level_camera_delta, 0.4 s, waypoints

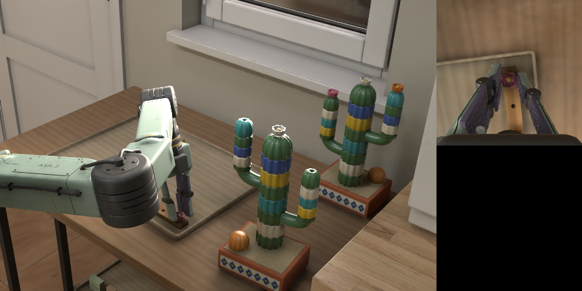R -67 816 1110, 17 97 -20, -76 0 -65, 23. Base. Camera 860, 1 50 86, 100 -3 0

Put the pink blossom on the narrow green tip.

R507430502500499500496
